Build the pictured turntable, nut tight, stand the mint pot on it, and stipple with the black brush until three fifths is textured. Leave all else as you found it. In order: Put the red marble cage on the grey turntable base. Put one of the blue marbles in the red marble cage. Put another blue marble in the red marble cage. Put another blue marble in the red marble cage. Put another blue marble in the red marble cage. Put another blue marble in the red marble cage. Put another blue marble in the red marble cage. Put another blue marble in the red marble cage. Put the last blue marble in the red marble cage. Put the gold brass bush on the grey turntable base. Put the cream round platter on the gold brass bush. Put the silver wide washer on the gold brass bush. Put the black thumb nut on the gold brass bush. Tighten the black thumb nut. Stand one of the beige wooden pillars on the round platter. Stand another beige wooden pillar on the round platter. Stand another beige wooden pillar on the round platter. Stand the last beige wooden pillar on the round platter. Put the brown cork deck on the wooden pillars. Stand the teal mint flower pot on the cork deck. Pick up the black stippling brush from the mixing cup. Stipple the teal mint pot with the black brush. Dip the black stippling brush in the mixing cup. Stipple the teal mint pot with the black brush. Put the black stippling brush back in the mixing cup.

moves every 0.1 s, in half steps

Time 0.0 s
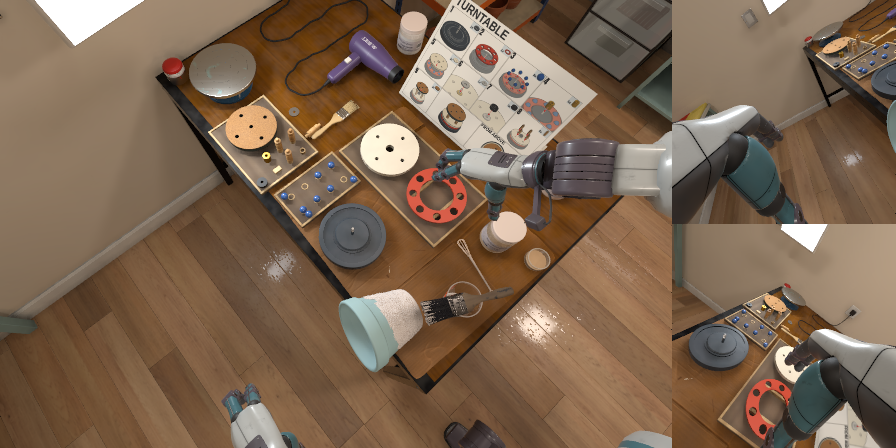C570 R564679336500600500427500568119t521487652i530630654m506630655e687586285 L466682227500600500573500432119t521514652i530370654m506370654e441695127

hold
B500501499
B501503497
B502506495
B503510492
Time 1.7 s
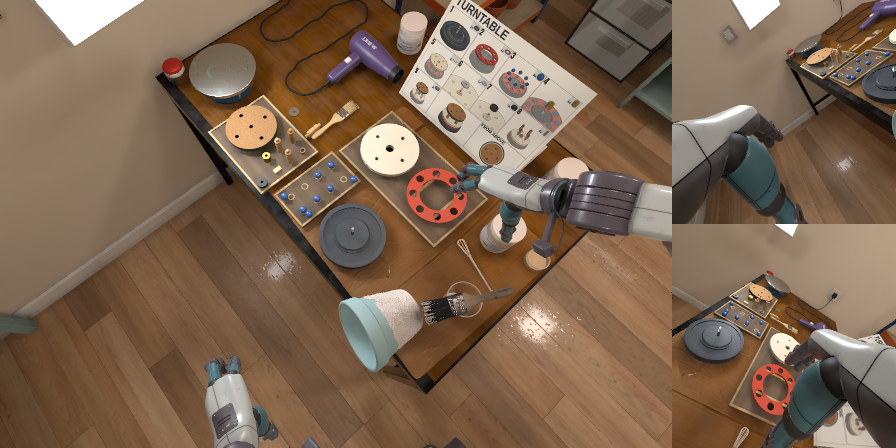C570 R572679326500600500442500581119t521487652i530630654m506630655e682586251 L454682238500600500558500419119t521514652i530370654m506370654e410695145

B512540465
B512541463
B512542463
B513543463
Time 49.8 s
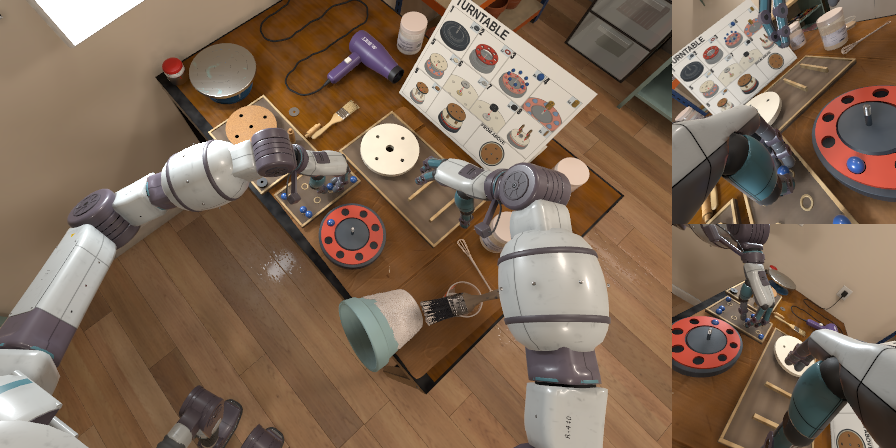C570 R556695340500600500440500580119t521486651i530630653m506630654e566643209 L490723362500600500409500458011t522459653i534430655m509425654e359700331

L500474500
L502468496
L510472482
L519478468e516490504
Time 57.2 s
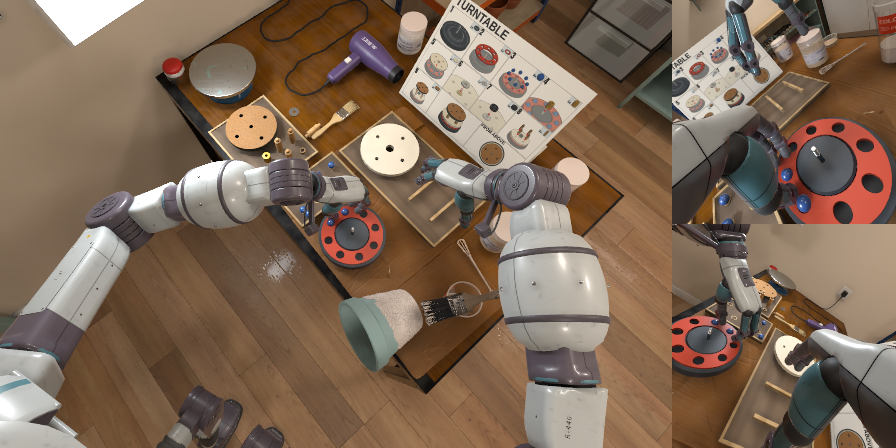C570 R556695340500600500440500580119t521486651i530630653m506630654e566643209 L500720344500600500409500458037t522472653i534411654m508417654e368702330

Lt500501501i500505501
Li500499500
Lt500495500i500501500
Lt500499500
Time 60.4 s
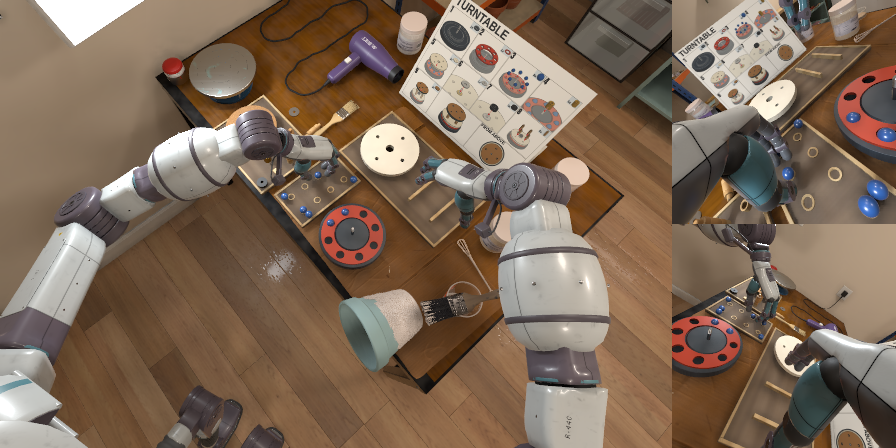C570 R556695340500600500440500580119t521486651i530630653m506630654e566643209 L481724373500600500409500458030t522467653i534416655m509415654e352698331

L500518498t499500500i500501500m500501500
L500516498t500501500i500499500
Li501500500
Lm501499501
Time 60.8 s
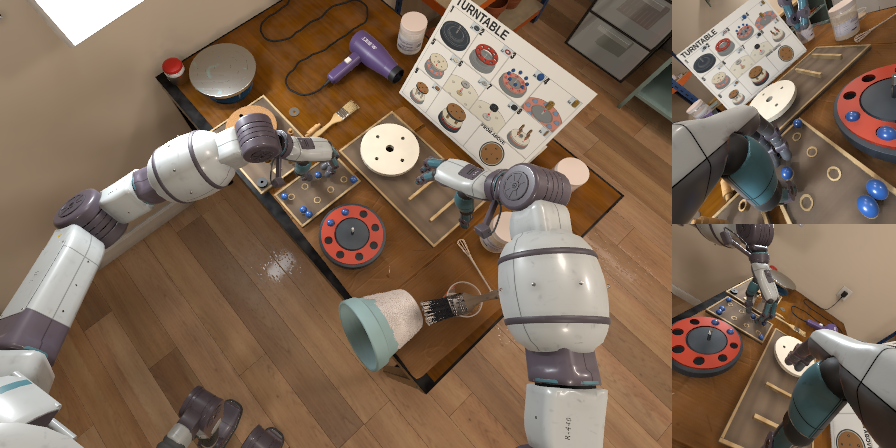C570 R556695339501600500440500580119t521486651i530630653m506630654e566643209 L481724373501600501409502458030t521467653i534416655m509417654e352699330

hold
hold
hold
hold
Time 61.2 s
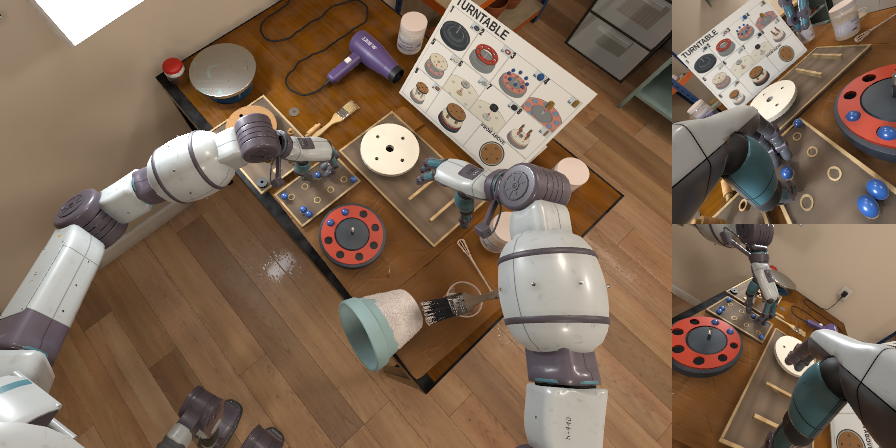C570 R556695339501600500440500580119t521486651i530630653m506630654e566643209 L481724373501600501409502458030t521467653i534416655m509417654e351700330

L500510498m500499502
L500506498m500498502
L500500498
L502494498
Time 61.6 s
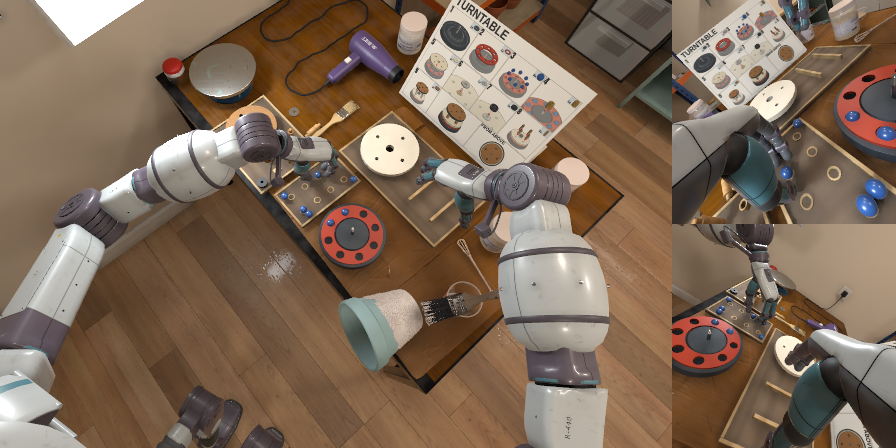C570 R556695339500600500440500580119t521486651i530630653m506630654e566643209 L481724373501600501409501458031t521467653i534416655m509416655e351699330

L502488498498508502500
L502484498498518502500m500501499
L500488500500526500500
L500496500500530500500
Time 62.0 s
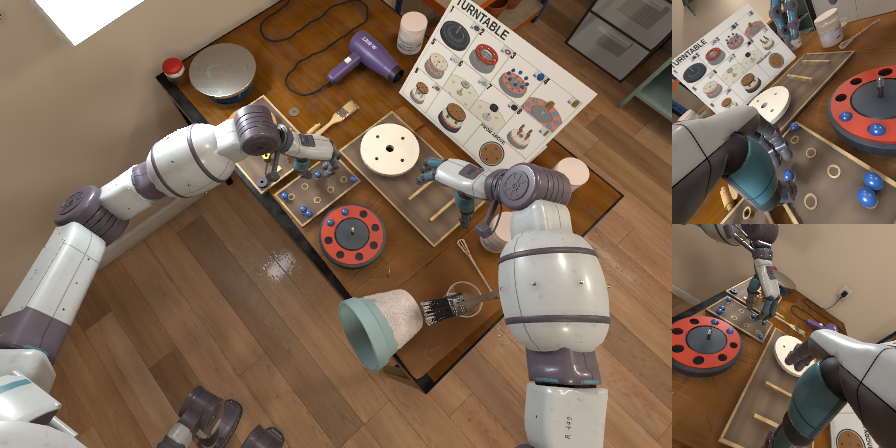C570 R556695339500600500440500580119t521486651i530630653m506630654e566643209 L481722373500600500405500470031t521467653i534416655m509416655e353698331

L500500500500530500500
L500500500498530500500m500501500
L500500500498530500500i499501500
L500500502500530500500e510488506
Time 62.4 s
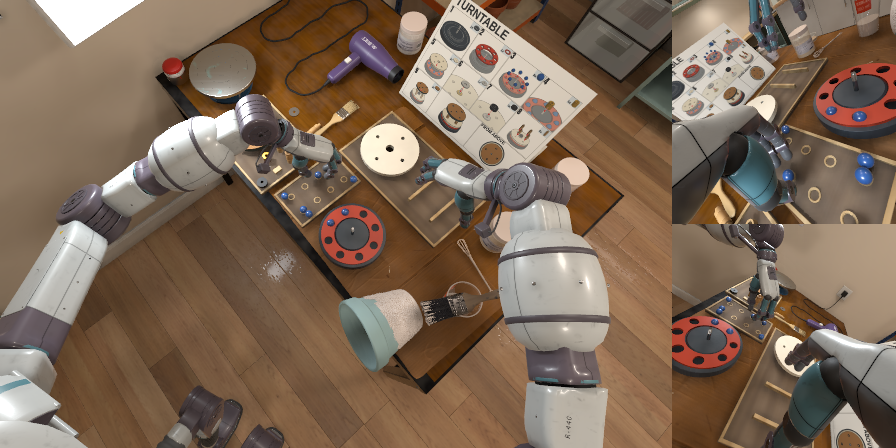C570 R556695340501600500440500580119t521486651i530630653m506630654e566643209 L481722373500600500400500491030t521467653i534416655m509417655e354697332

L500498502500530500500
L500500502500530500500t500499500i500501500
L500502500498532500500
L500506498500530500500
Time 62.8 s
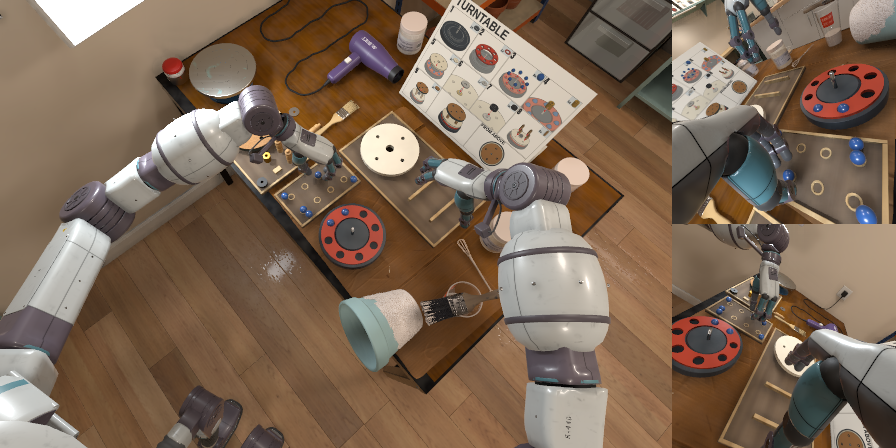C570 R556695340501600500440500580119t521486651i530630653m506630654e566643209 L481722373500600500401500513029t521467653i533418655m509417655e357695333

L500512500500520500500
L500518500
L500518502
L500514502
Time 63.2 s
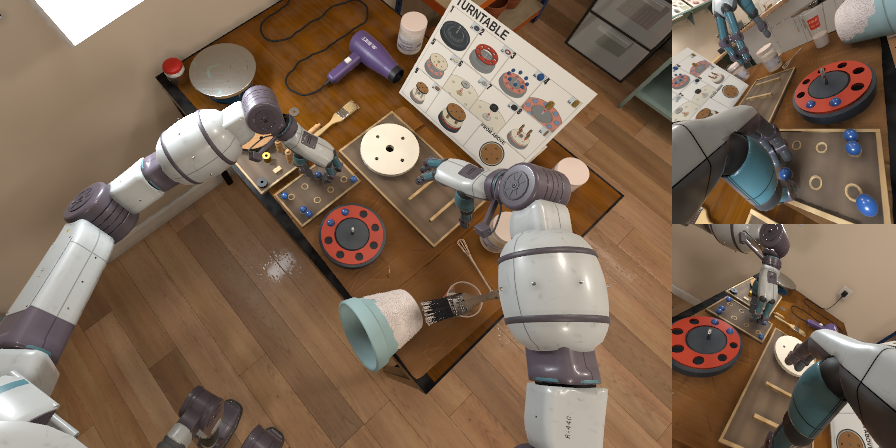C570 R556695340500600500440500580119t521486651i530630653m506630654e566643209 L481725373500600500402500519029t521467653i533418655m509417655e359696332

L500510502
L500506500
hold
hold
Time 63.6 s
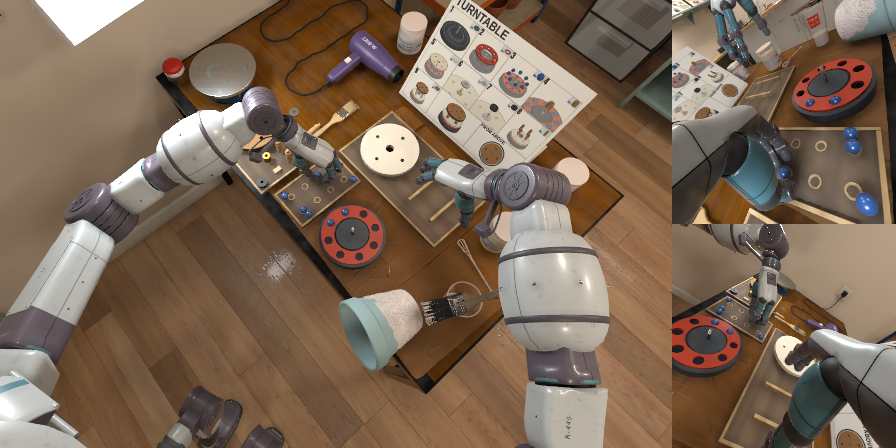C570 R556695340500600500440500580119t521486651i530630653m506630654e566643209 L481726373500600500402500519028t521467653i533418655m509417655e359696332

hold
L500504500500502500500
hold
hold
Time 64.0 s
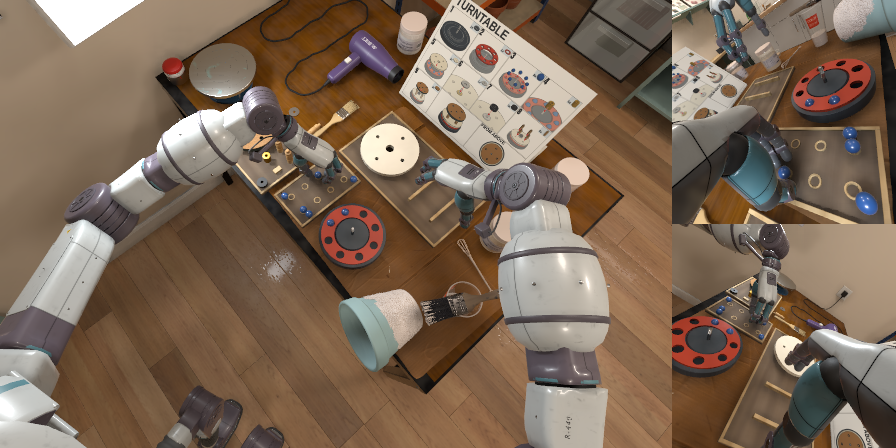C570 R556695340500600500440500580119t521486651i530630653m506630654e566643209 L481726373500600500402500520028t521466653i533418655m509417655e359696332

hold
hold
hold
hold
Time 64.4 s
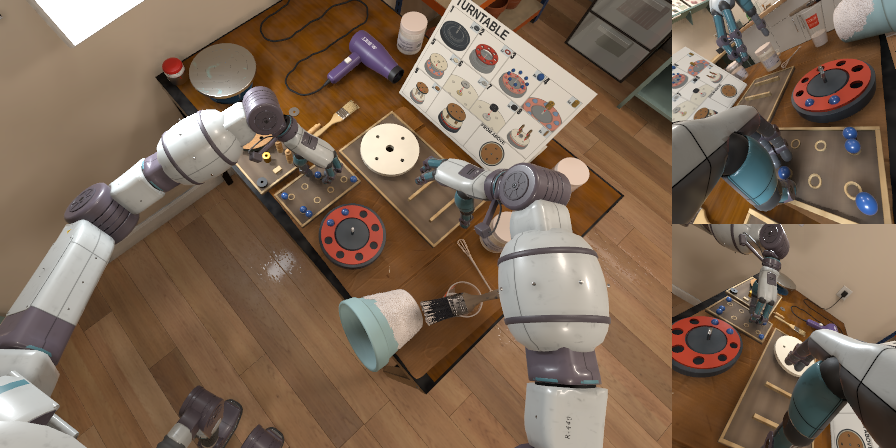C570 R556695340500600500440500580119t521486651i530630653m506630654e566643209 L481726373500600500402500520028t521466653i533418655m509417655e359696332

hold
Lt501500501
hold
hold
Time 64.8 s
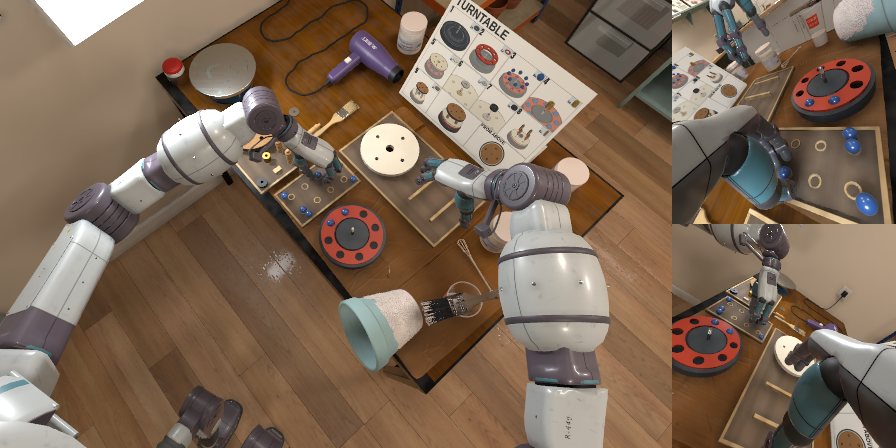C570 R556695340500600500440500580119t521486651i530630653m506630654e566643209 L481725373500600500402500520028t521466654i533418655m509417655e359696332

hold
Lt501501500
hold
hold
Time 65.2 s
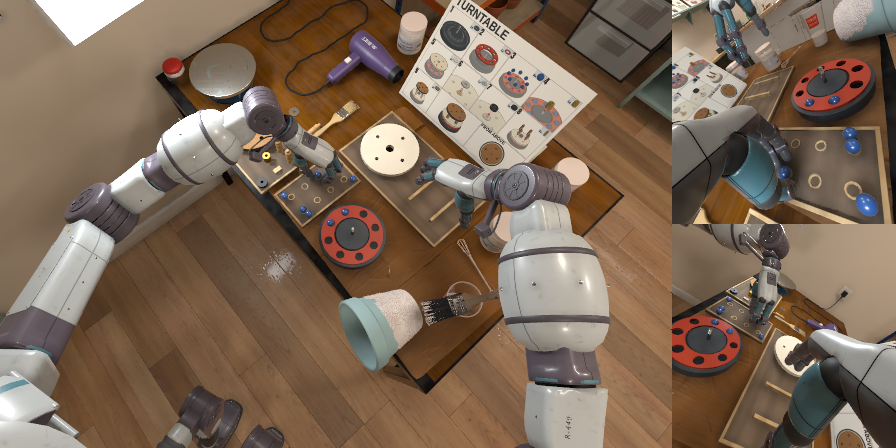C570 R556695340500600500440500580119t521486651i530630653m506630654e566643209 L481726373500600500402500520028t521466654i533418655m509417655e359696332

hold
Lt501501500
hold
hold
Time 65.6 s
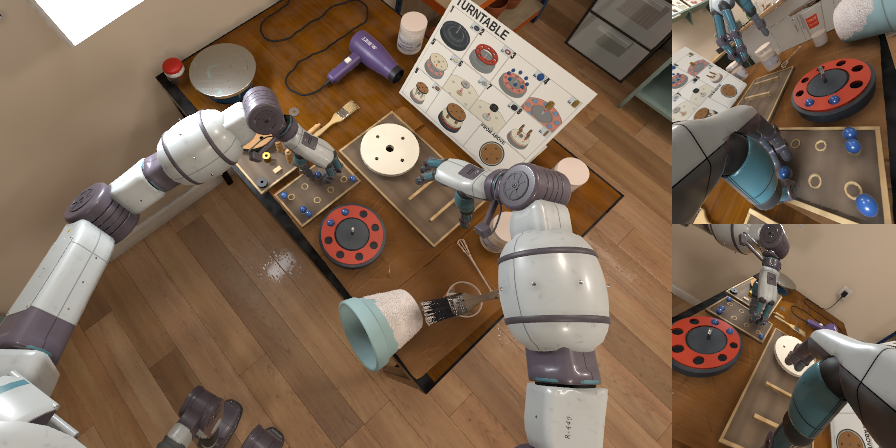C570 R556695340500600500440500580119t521486651i530630653m506630654e566643209 L481726373500600500402500520028t521466653i533418655m509417655e359696332

Lt501501500
hold
hold
Lt501501500
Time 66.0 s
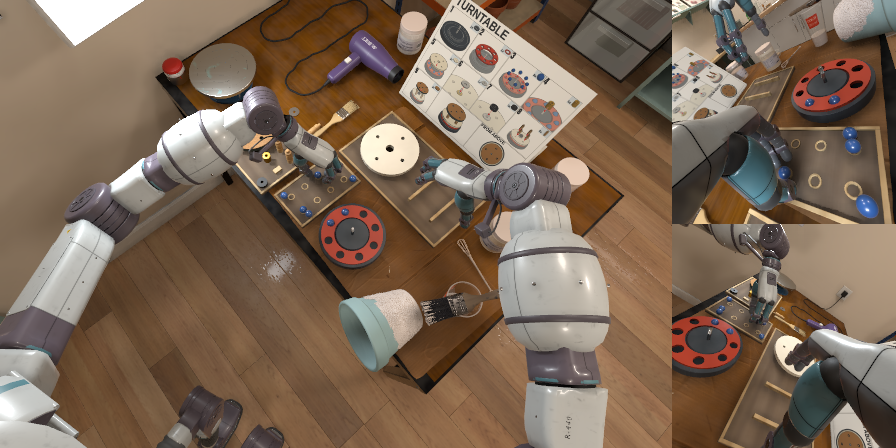C570 R556695340500600500440500580119t521486651i530630653m506630654e566643209 L481726373500600500402500520028t521466653i533418655m509417655e359696332

hold
hold
hold
hold
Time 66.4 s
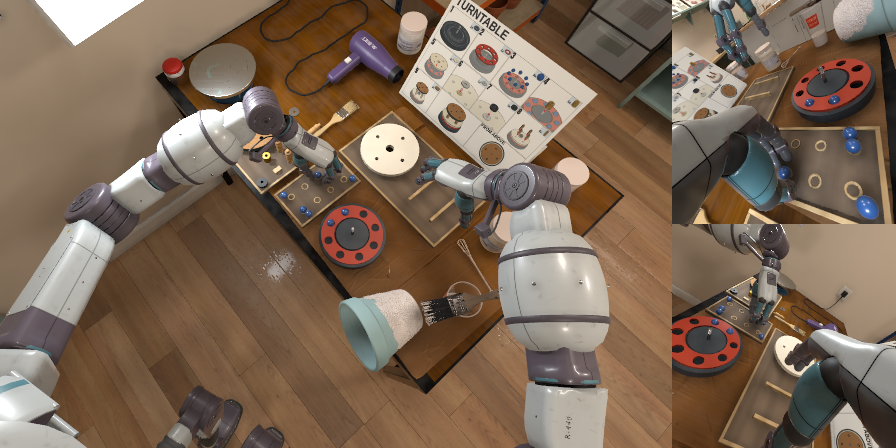C570 R556695340500600500440500580119t521486651i530630653m506630654e566643209 L481726373500600500402500520028t521467653i533418655m509417655e359696332

hold
hold
hold
hold
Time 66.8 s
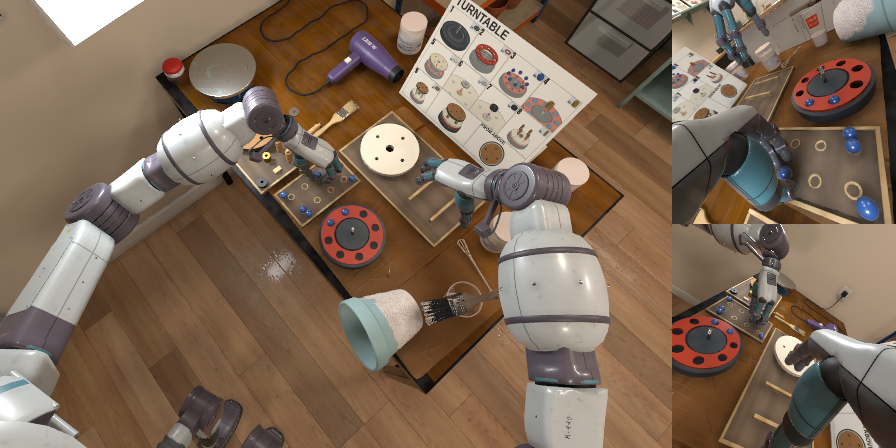C570 R556695340500600500440500580119t521486651i530630653m506630654e566643209 L481726373500600500402500520028t521467653i533418655m509417655e359696332

hold
hold
hold
hold
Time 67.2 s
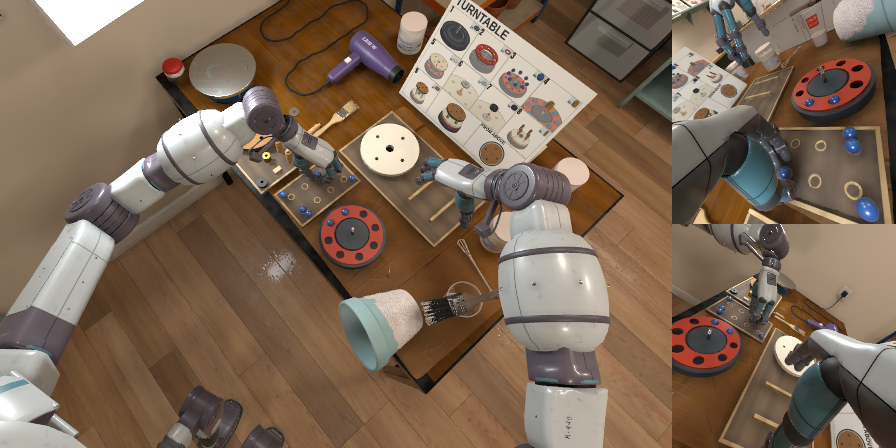C570 R556695340500600500440500580119t521486651i530630653m506630654e566643209 L481726373500600500402500520028t521467653i533418655m509417655e359696332

Lt501499500i500502500m500502500
Lt500496500i500505500m500506500
hold
Lt500496500i500505500m500506500
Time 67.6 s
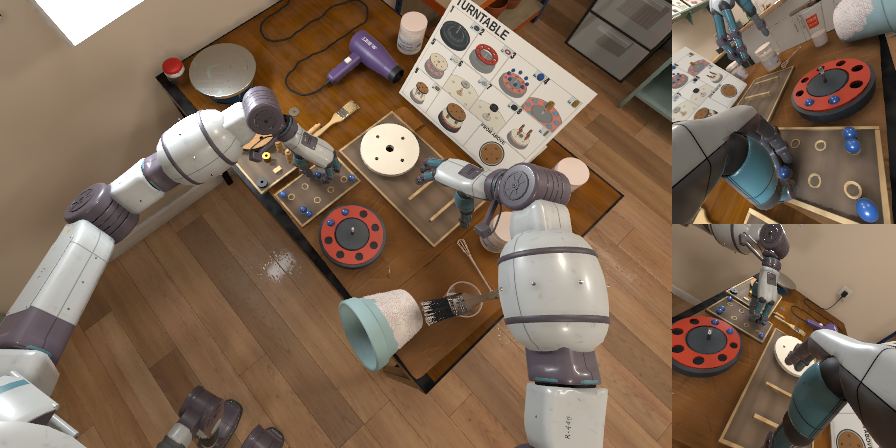C570 R556695340500600500440500580119t521486651i530630653m506630654e566643209 L481726373500600500402500520022t521465653i533422655m509423655e359696332

Lt500495500i500505500m500506500
Lt500495500i500505500m500506500
Lt500495500i500505500m500503500
Lt500494500i500506500m500499500
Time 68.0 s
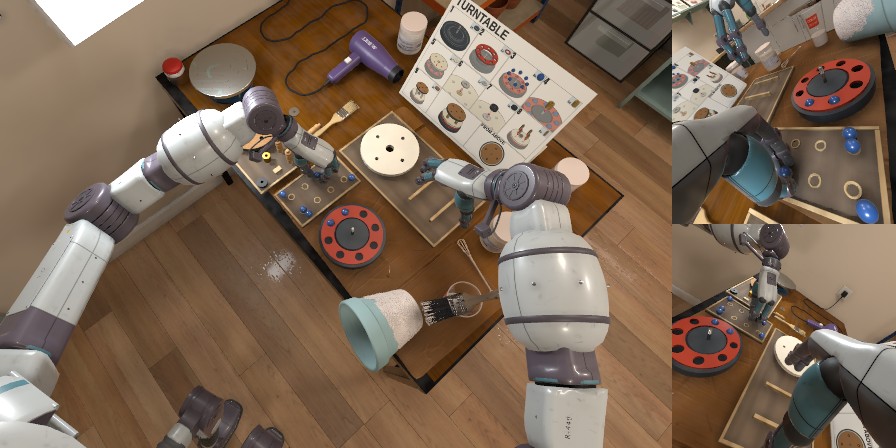C570 R556695340500600500440500580119t521486651i530630653m506630654e566643209 L481725373500600500402500520014t521462654i534428655m509427655e359696332

Lt500498500i500506500
L502502500t500497499i500502499m500502499
Lt501494499i499502499m500504499
L500498500t501492498m500505499
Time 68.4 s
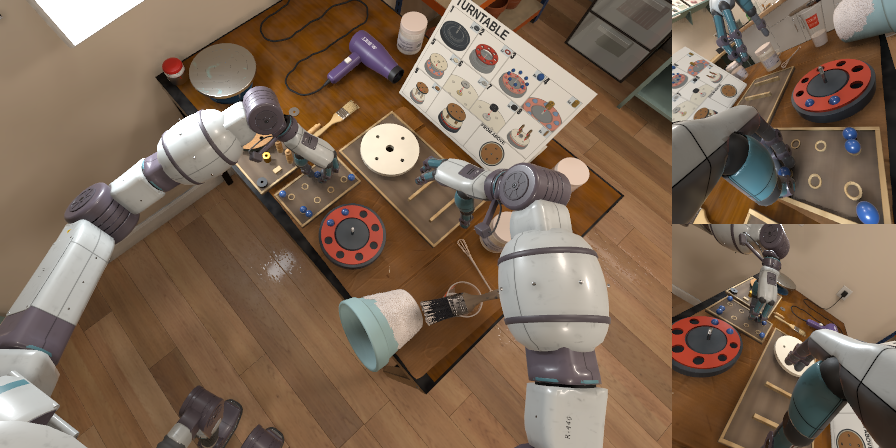C570 R556695340500600500440500580119t521486651i530630653m506630654e566643209 L481725373500600500402500520012t521462654i534430655m509427655e359696332

L500496500t501493498
L500492500i500502499
L500490500
L500490502
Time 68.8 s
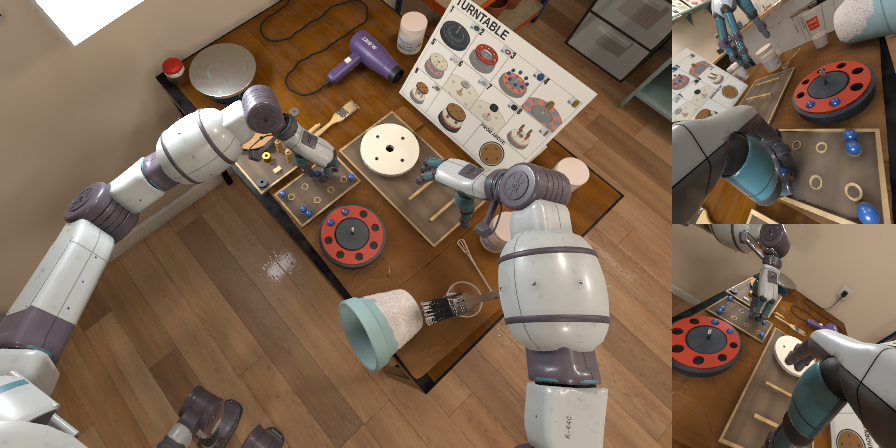C570 R556695340500600500440500580119t521486651i530630653m506630654e566643209 L481724373500600500402500520011t522460653i534430655m509427655e359696333

L500492502t500494499
L500494500
hold
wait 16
Lt499494499m500505498
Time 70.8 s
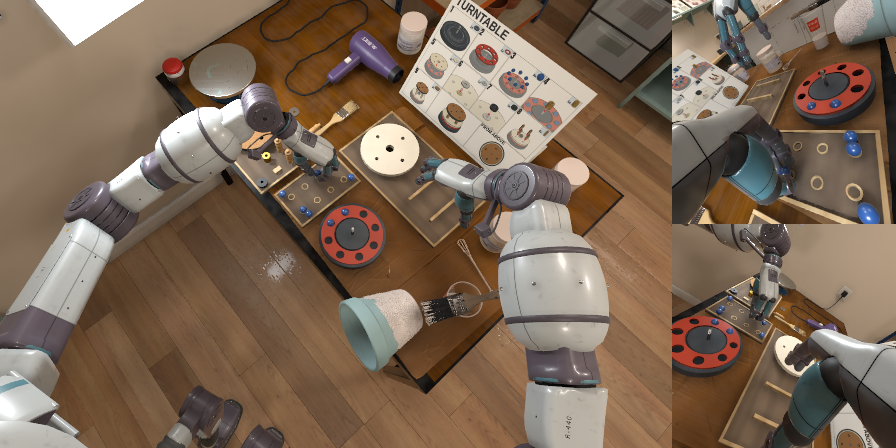C570 R556695340500600500440500580119t521486651i530630653m506630654e566643209 L481723373500600500402500520011t522460654i534430654m509427655e359695333

hold
hold
hold
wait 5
L500498500
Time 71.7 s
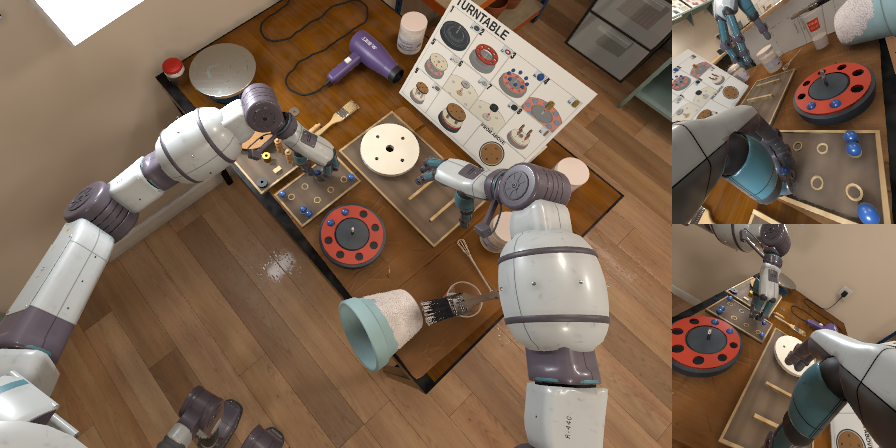C570 R556695340500600500440500580119t521486651i530630653m506630654e566643209 L481723373500600500402500520011t521460654i534430654m510427655e359695333

L500492500
L500484498
L502474498
L506470496500498500500
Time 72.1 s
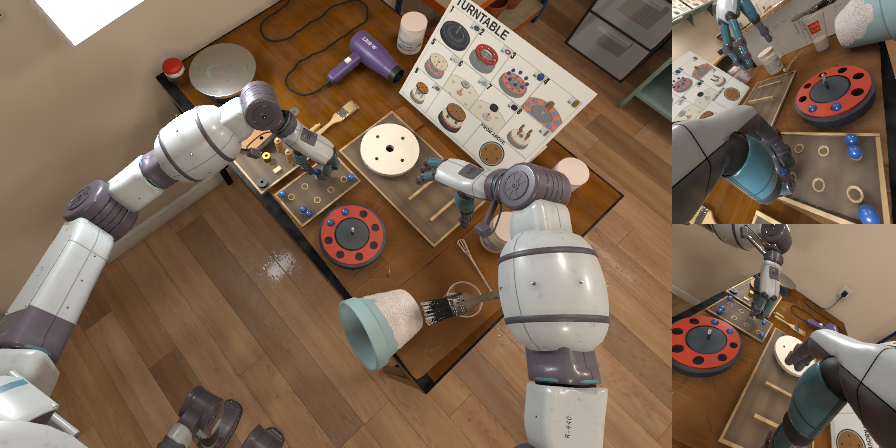C570 R556695340500600500440500580119t521486651i530630653m506630654e566643209 L481720373500600500402500519011t521460654i534430654m510427655e360694333

L518474486500496500500
L531484471500494500500
L543492459500492500500e518498502
L547496453500490500500
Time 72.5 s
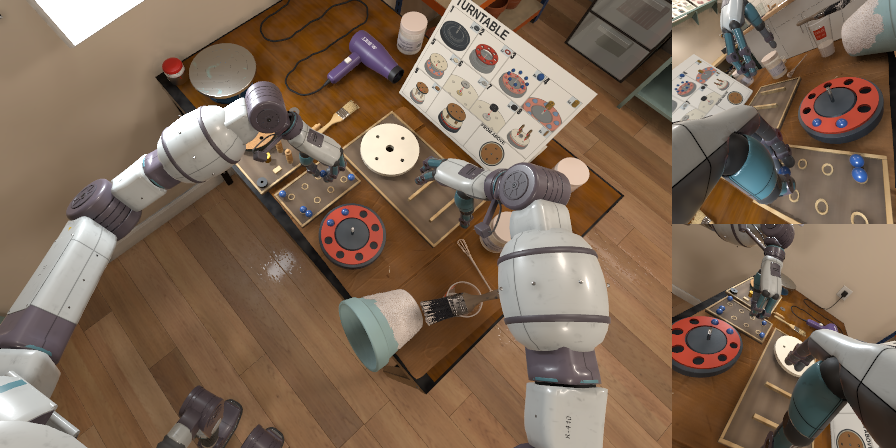C570 R556695340500600500440500580119t521486651i530630653m506630654e566643209 L487716368500600500401500516011t521460654i534430654m510427655e362693334

L547498451500490500500
L547498451500490500500
L547500451500490500500
L547500453500490500500
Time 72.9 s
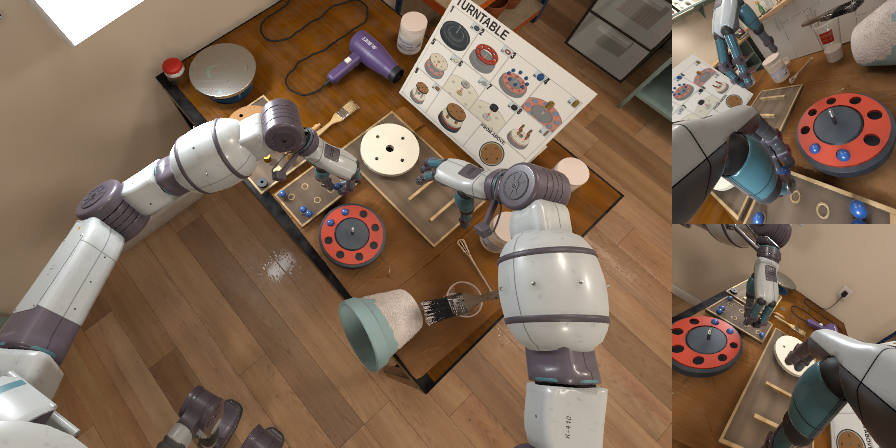C570 R556695340500600500440500580119t521486651i530630653m506630654e566643209 L496716358500600500400500508011t521460654i534430654m510427655e368694333

L547500453500490500500
L547500453500490498500
L545500455500490498500
L541502457500492500500e528500497
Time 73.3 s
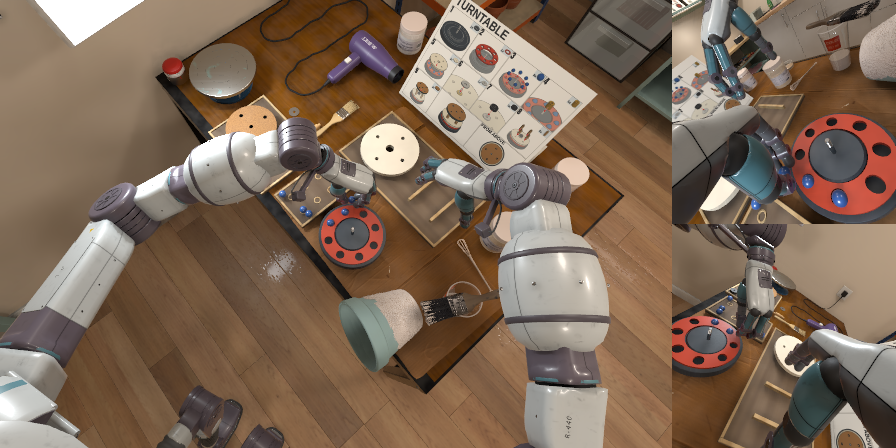C570 R556695340500600500440500580119t521486651i530630653m506630654e566643209 L505716349500600500400500501011t521460654i534430654m510427655e374696332

L537500463500494500500
L529502469500494500500
L518510480
L508516490
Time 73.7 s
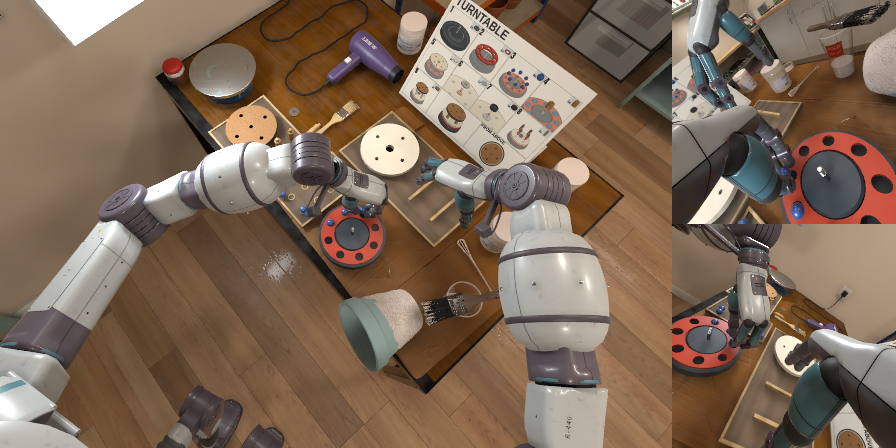C570 R556695340500600500440500580119t521486651i530630653m506630654e566643209 L511716342500600500400500497011t521460654i534430654m510427655e379696331

L502516500
L500510502
L500504502
hold
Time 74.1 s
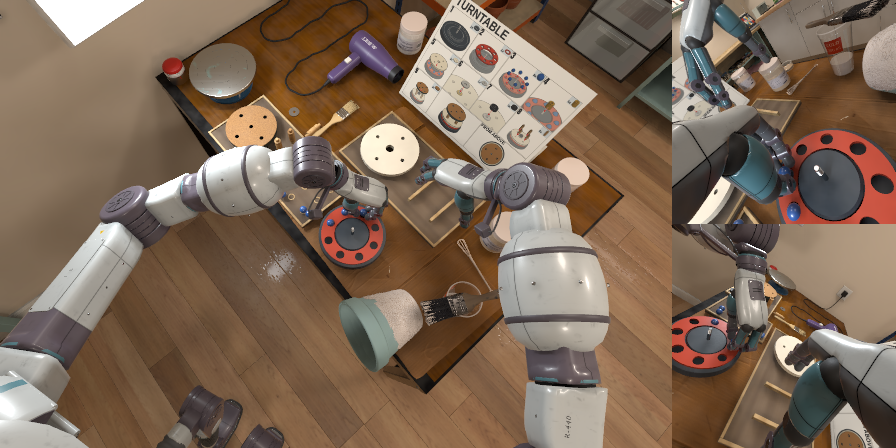C570 R556695340500600500440500580119t521486651i530630653m506630654e566643209 L512719342500600500400500497011t521460654i534430654m510427655e379697331

hold
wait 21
L500502500
L500506500t500493498i500501500
Lt500498499m500502499
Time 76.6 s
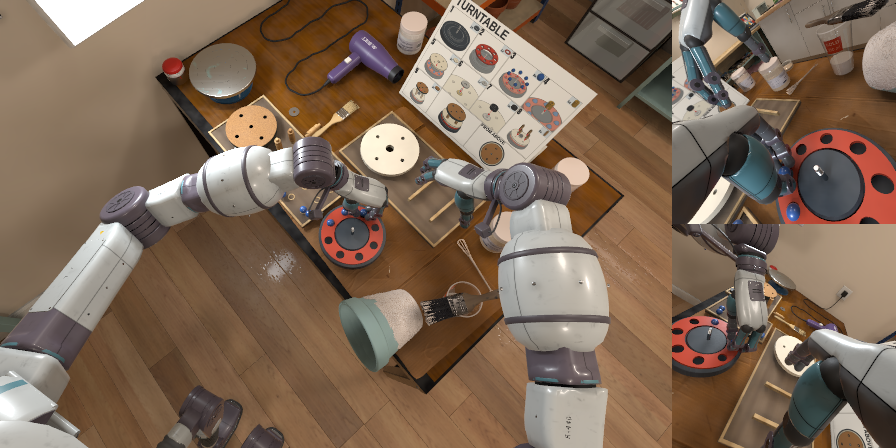C570 R556695340500600500440500580119t521486651i530630653m506630654e566643209 L512720342500600500400500497011t521460654i534430655m510427655e379698331

Lt500501500i500499500m500499500
hold
Lt500501500i500498500m500498500
Lt500501500
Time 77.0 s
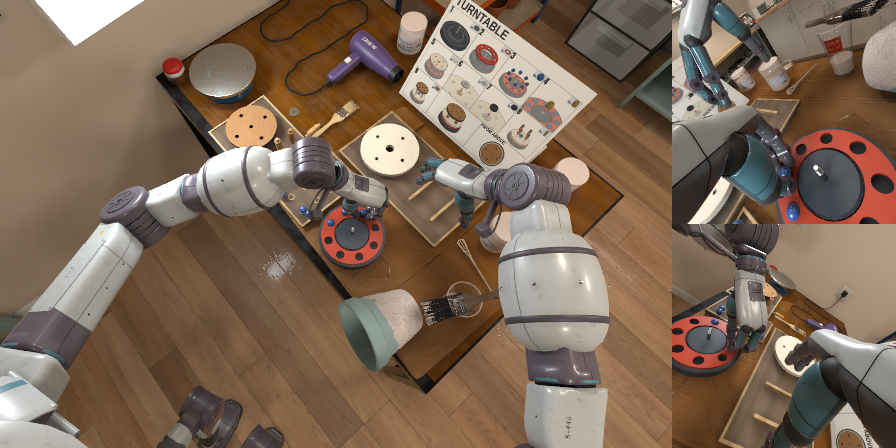C570 R556695340500600500440500580119t521486651i530630653m506630654e566643209 L512720342500600500400500497014t521462654i534428655m510426655e379698331

Lt500503500i500497500m500496500
Lt500507500i500493500m500492500
Lt500509499i500491500m499489499
Lt500508499m499494499
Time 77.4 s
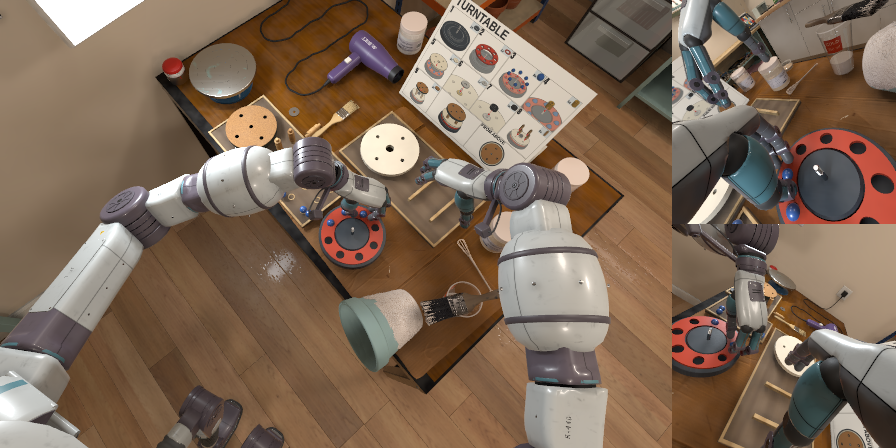C570 R556695340500600500440500580119t521486651i530630653m506630654e566643209 L512720342500600500400500497028t521468653i534421654m509417655e379698331

Li500496500m500499499
Lt500499500m500502500
Lt500496500
Lt500495500
hold
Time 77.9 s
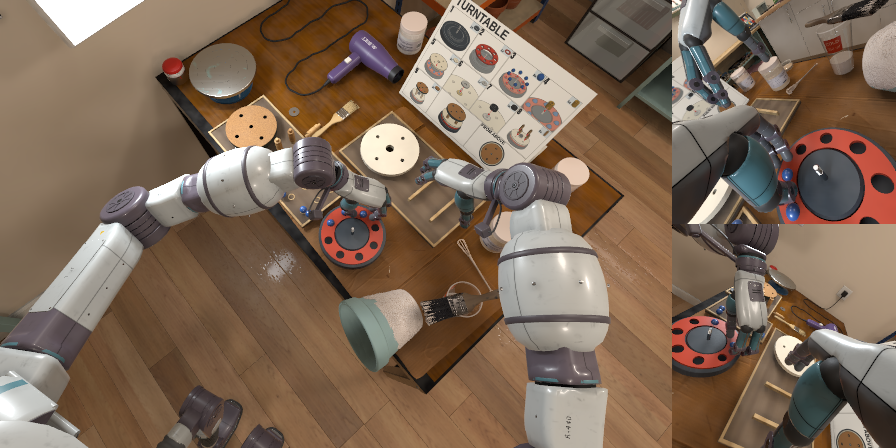C570 R556695340500600500440500580119t521486651i530630653m506630654e566643209 L512720342500600500400500497029t521468653i534419654m509418654e378698331

hold
hold
L500492500
L500484500
L498472502
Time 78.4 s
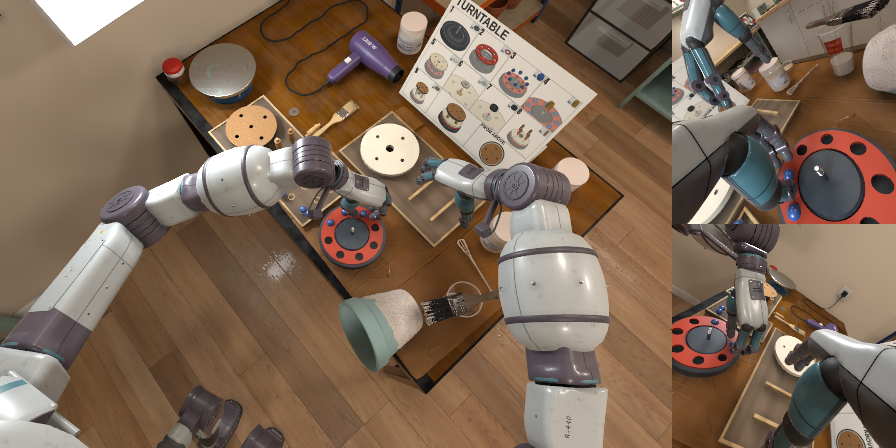C570 R556695340500600500440500580119t521486651i530630653m506630654e566643209 L512719342500600500400500497027t521466653i534419654m509418654e379697331

L496470508500502500500
L487476524500510500500t500499500i499501500m500501500
L477488541500516500500t500494499i499503499m500503499
L469496555500522500500t500501500i499500500m500501500
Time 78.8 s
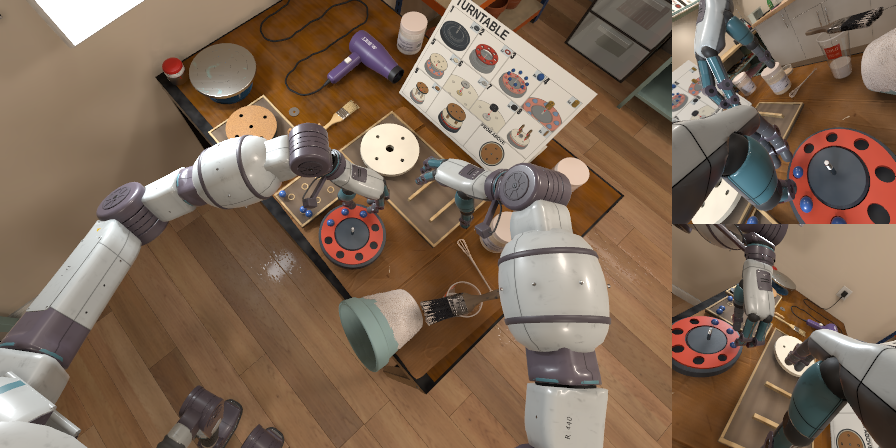C570 R556695339500600500440500580119t521486651i530630653m506630654e566643209 L509714346500600500400500503025t522465653i533420654m509419654e378694332

L467500561500524500500t500496499i500502499m500502499
L466502563500526500500t500502501i501499501m500500501
L463502561500526500500t500498500i501500500m500501500
L463500561500526500500t501492498i500503499m500504499
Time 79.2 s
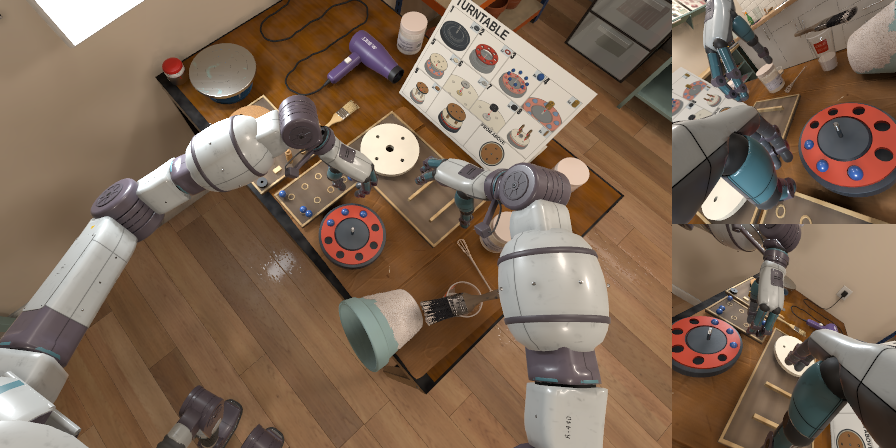C570 R556695340500600500440500580119t521486651i530630653m506630654e566643209 L503714359500600500402500521023t521464653i534420654m509420654e376692333

L465500561500526500500t500501500i499500500m500501500e504476508
L467500561500526500500t500498500i500501500m500501500
L467498561500526502500t499504502i500498501m500499501
L469500557500526502500t500501500
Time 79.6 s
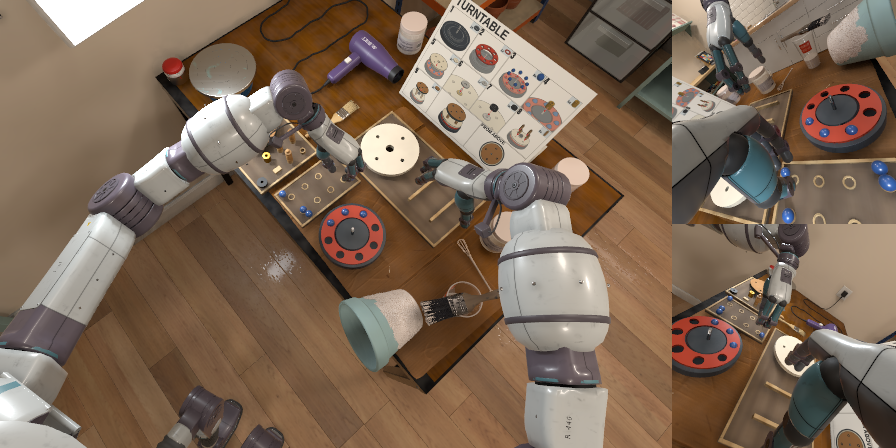C570 R556695340501600500440500580119t521486651i530630653m506630654e566643209 L495714371501600500408500538019t522461653i534421654m509422654e378688335

L471500553500524502500t500494499i500503500m500503499
L475510543500518500500t500501500i500501500m500499500
L481518532500512500500m500499500
L488528516500506502500
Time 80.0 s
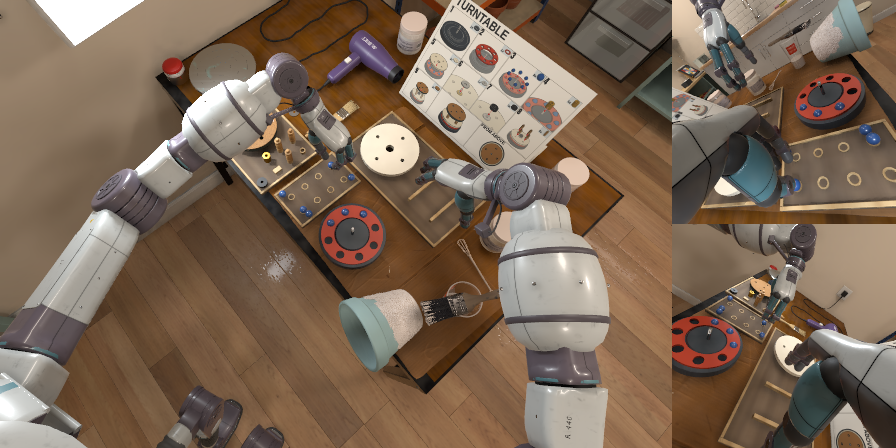C570 R556695340501600500440500580119t521486651i530630653m506630654e566643209 L491715379501600500413501550017t522460652i533422654m509422654e381685335

L496526508
L500522500
L502514500
L502506500
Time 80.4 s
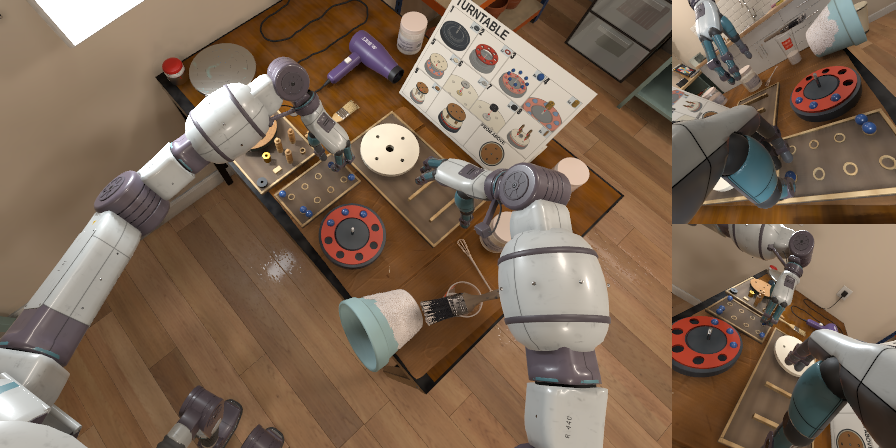C570 R556695340500600500440500580119t521486651i530630653m506630654e566643209 L490720381500600499414500552021t521463653i534421654m509421654e382686334

hold
L500500500
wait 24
L500504500
L500506500
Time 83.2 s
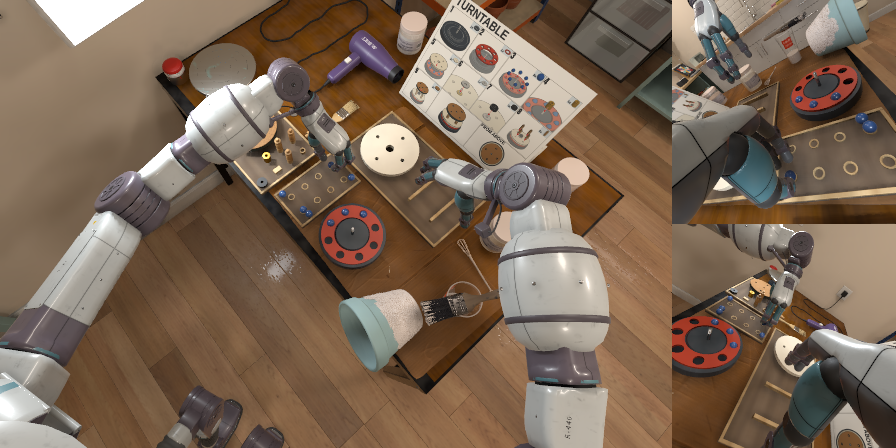C570 R556695340500600500440500580119t521486651i530630653m506630654e566643209 L490721381500600500414500551021t521463653i534421654m509421654e382686334

L500510500
L500512500
L498516500
L498518500
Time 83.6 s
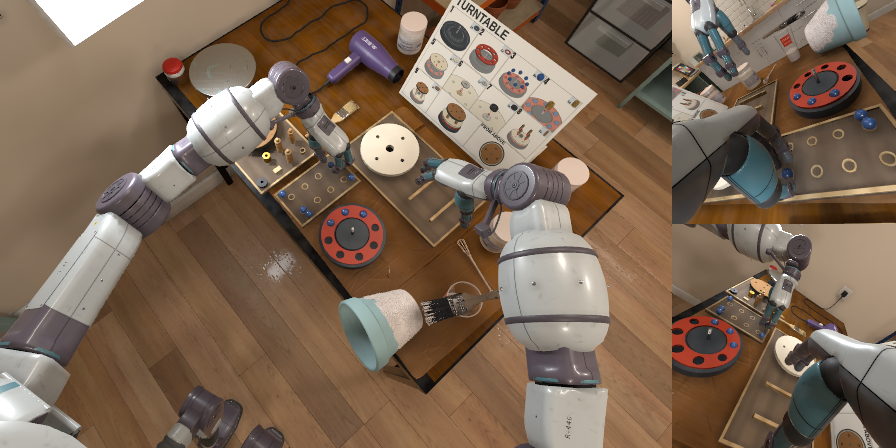C570 R556695340500600500440500580119t521486651i530630653m506630654e566643209 L490723381500600500414500551021t521463653i534421654m509421654e382688334

L498516500
L500512500
L500508500
L500506500
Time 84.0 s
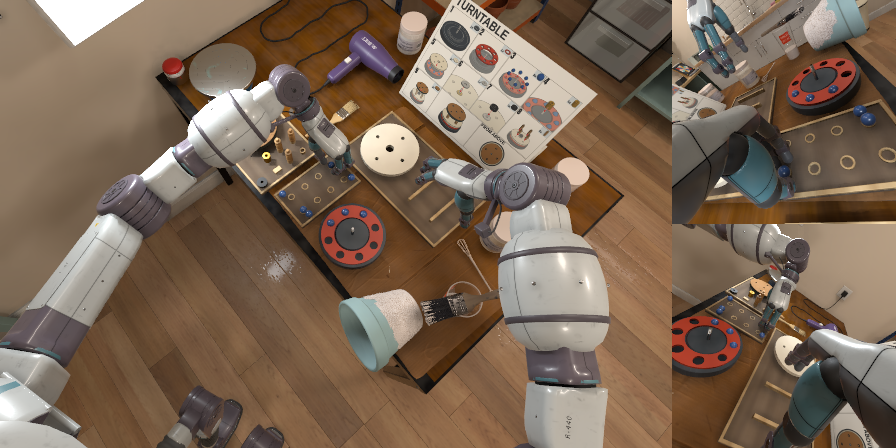C570 R556695340500600500440500580119t521486651i530630653m506630654e566643209 L490725381500600500414500551021t521463653i534421654m509421654e382689334

hold
Lt500499500i500501500m500501500
Lt500496500i500504500m500504500
hold
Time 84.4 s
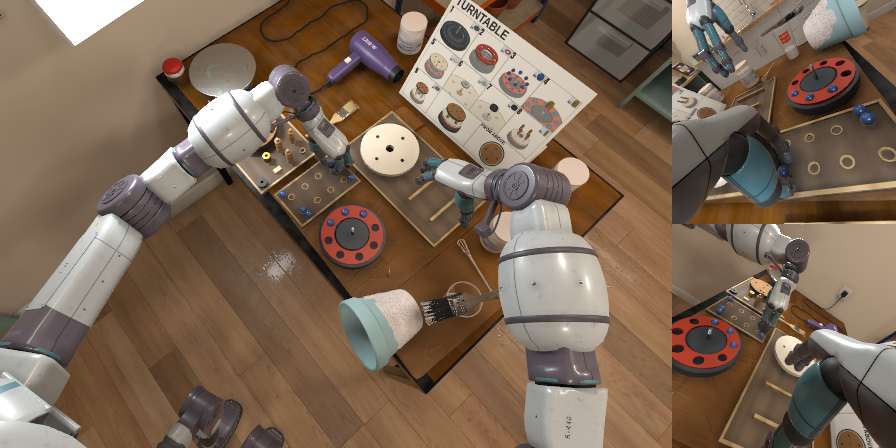C570 R556695340500600500440500580119t521486651i530630653m506630654e566643209 L490726381500600500414500551017t521461653i534424654m509423654e382689334

Lt500496500i500504500m500504500
Lt500496500i500505500m500499500
Lt500496500
Lt500501500i500505500
